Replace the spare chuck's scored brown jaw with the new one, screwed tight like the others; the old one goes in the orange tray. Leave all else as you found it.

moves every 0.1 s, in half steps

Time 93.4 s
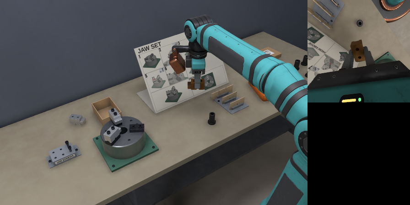C538 R530670491499600500493500400030

R635508570502504498500
R635508571500504498500
R634508572500504498500
R634508572500504498500
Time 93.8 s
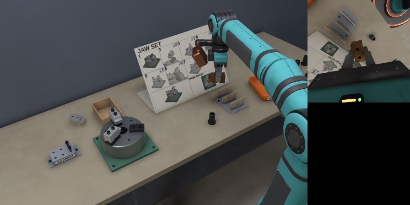C538 R552671503499600499491499400030

R634508571502504498500
R635508570502504498500
R635508569502504498500
R632508569
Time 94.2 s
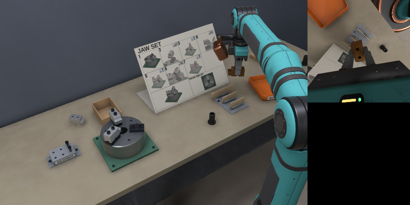C538 R575673515499600500489500401030

R624508565500504498500
R609506558
R586504544
R560502531502502498500
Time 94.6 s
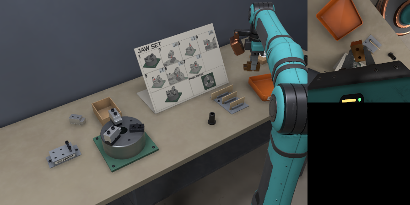C538 R592675524499600499487499401030

R534500516
R515498506
hold
hold
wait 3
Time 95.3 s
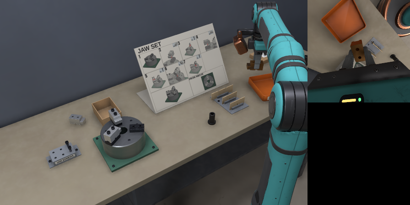C538 R595675526500600500487500401030

R497496496
hold
hold
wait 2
R521512509
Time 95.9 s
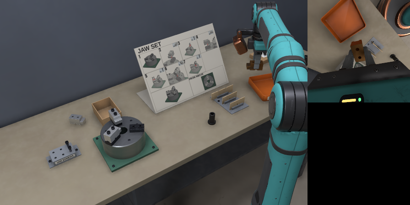C538 R595675526500600500487500401030

R541528521
R569550537
R585562547
R591572550
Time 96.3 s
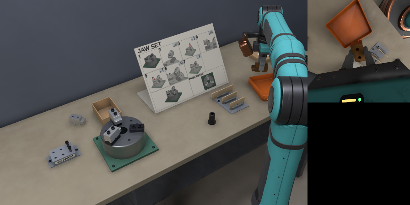C538 R604682531499600500487500401030

R589578549
R574588539
R554596527
R530592514
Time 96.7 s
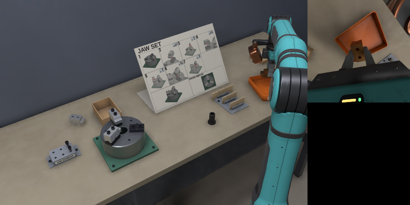C538 R617697539499600500487499401030

R513582504
R504562499
R502544498
R499524496
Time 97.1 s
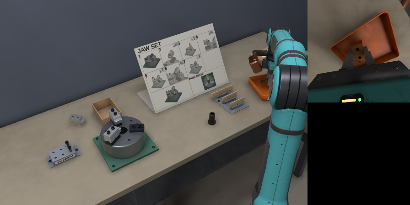C538 R619709540500600500487500401030

hold
hold
R500498498
hold
hold
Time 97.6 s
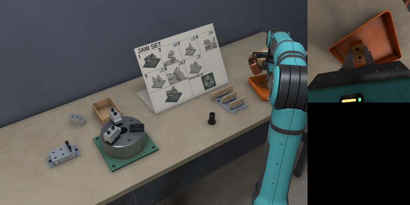C538 R619711540500600500487500401030

R500498498500500500520
hold
hold
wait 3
R502466498
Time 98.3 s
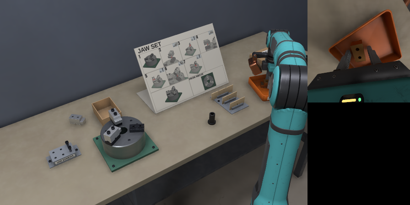C538 R619711540500600500487500401050

R499432496
R487392494
R468370488500502500500
R437370480
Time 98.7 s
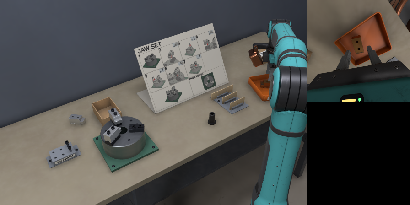C538 R617697539500600500486500401050

R407382470500502500520
R384402462500502500500
R369418458500502500500
R360436456
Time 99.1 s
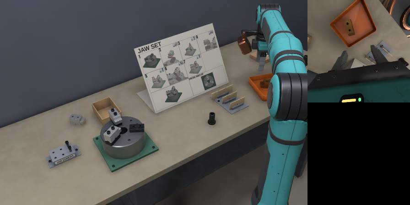C538 R599679534500600500485500401070

R355450453500502502500
R351466452500502502500
R349480450500504502500
R347490451
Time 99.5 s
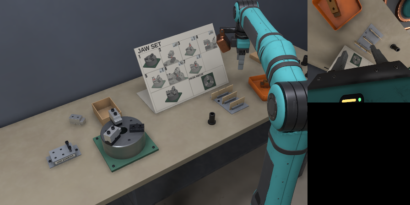C538 R575672527501600500484500401070

R346496450
R345496449500502502500
R345498450
R345498450500502502500
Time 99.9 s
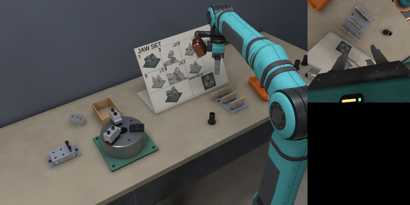C538 R549672519501600500482500402070

R345498451
R344496449498502502500
R344496449498502502500
R346498449498504502500
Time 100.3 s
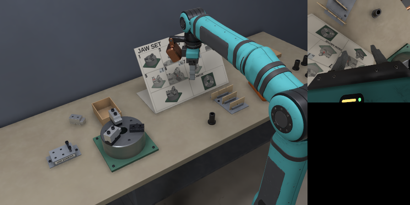C538 R523671511501600500481500402070

R346498450
R346498451
R345498452500502502500
R344500454
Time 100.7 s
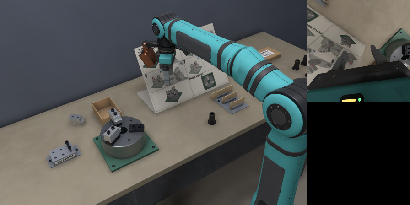C538 R497671503501600500480500402070

R342500457500502502500
R341500464
R340502471498502502500
R340502477498504502500
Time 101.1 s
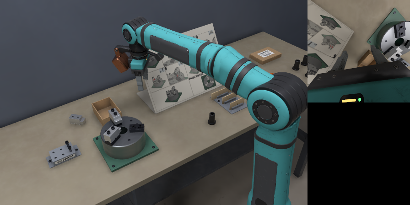C538 R471671497501600500479500402070

R339504484
R339510487
R340518490500502502500
R342532492
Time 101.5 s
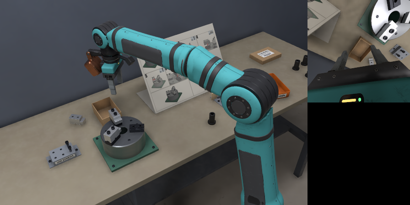C538 R444672495500600500477500403070

R346546493500502502500
R352564492
R358576493500504500500
R371580494
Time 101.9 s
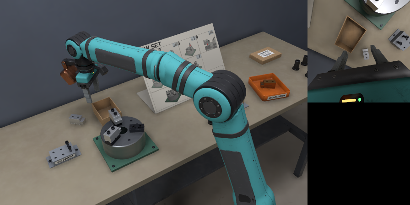C538 R418681493500600500476500403070

R386576498
R415560497
R442544499
R468522498
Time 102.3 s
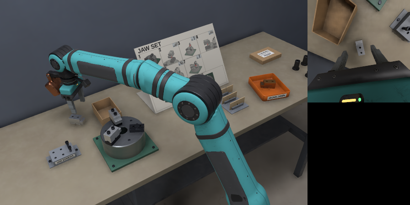C538 R402693493501600500475501403070

hold
hold
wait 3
R502498501
R505498503
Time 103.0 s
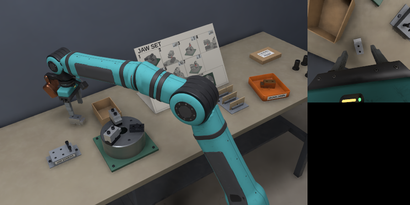C538 R400694493501600500475500403070

hold
hold
hold
hold
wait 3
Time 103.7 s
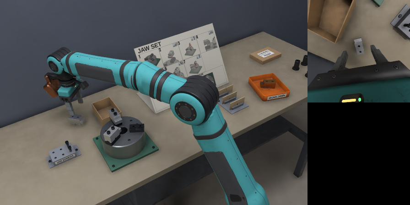C538 R400694493501600500475500403070

R491514504501500502480
R479530507
R475550508
R481558507
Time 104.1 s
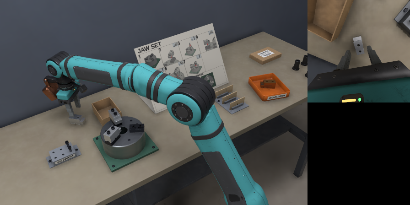C538 R397700494500600500475500403050

R490558503
R498556501
R500548500
R502538499
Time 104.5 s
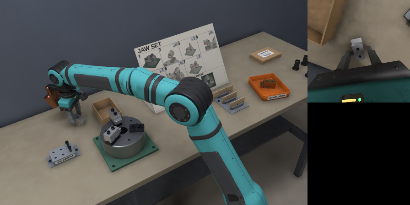C538 R396710494500600500475500403050

R502520499
hold
R502500499
hold
R502498501500500500460
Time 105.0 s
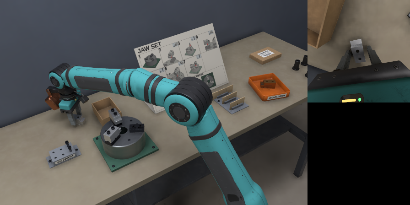C538 R396712494500600500475500403050

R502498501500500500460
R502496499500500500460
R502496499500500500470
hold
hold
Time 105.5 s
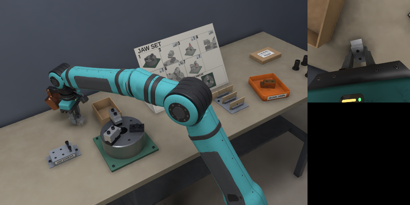C538 R396712495500600500475500403030

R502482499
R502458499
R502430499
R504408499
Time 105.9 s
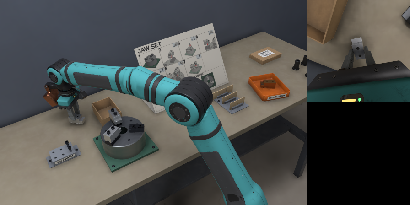C538 R396705494500600500475500403031

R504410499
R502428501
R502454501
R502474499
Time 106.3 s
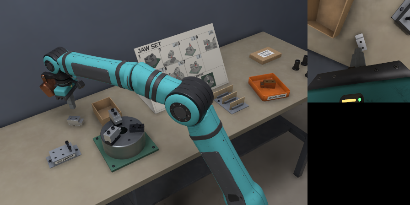C538 R396694495500600500475500403000

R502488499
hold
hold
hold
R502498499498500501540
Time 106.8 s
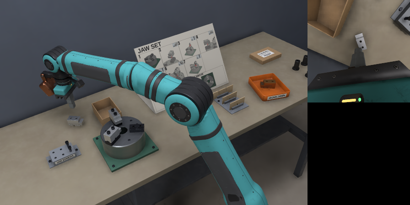C538 R396693495500600500475500403000

R502498499498500501540
R502498499500500500540
hold
R504496499
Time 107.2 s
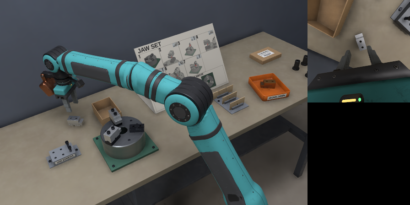C538 R396693495500600500475500403050

hold
hold
hold
R498516494500492500500
R495538489500484500500
